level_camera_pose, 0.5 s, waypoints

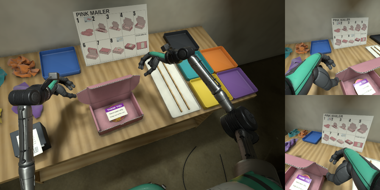R 92 649 546, -50 80 -33, -42 11 90, 34, tips 15 22 124, 24 71 125, 6 71 125, -10 40 67, -21 39 60. L -213 652 401, 57 81 17, 42 -11 -90, 34, tips 15 -22 124, 24 -72 125, 6 -71 125, -10 -40 66, -22 -39 60. Base. Camera 1654, 11 84 53, 99 -13 0
R523662386450580467458511590034t500500500i500500500m500500500r500500500l500500500 L447663350557581517542489410034t500500500i500500500m500500500r500500500l500500500 B500500500

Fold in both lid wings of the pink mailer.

R522664386450580467458511590025t500505500i500496500m500496500 L447665350557581516542489410022t500491499i499505499m500504499r500500499l501500499
